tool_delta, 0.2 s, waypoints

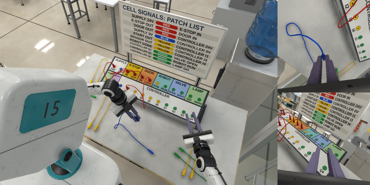R 268 809 488, -4 17 98, 95 -29 9, 23. L -9 834 489, 42 91 -4, 73 -31 61, 11. Base. Camera 981, 0 79 62, 100 0 0

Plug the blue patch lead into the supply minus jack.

R500500500 L551525472495524513489
